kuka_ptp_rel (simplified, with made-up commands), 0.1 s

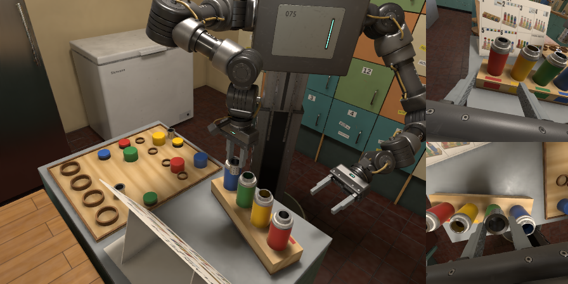R joints 98 27 -112 107 -70 2 29, 495 -201 1013, 0 0 -100, -65 -76 0, 40. L joints 25 34 -51 99 -21 -10 41, 544 71 931, 52 -77 -37, -83 -56 0, 74. Torso joints 856. Base. Camera 1185 -211 1550, -82 -7 -57, -11 99 3

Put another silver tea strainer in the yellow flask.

R: PTP_REL {A1 -0.53, A2 -3.27, A3 0.35, A4 -4.16, A5 -0.11, A6 0.99, A7 -0.64}
R: GRIP(0.5)
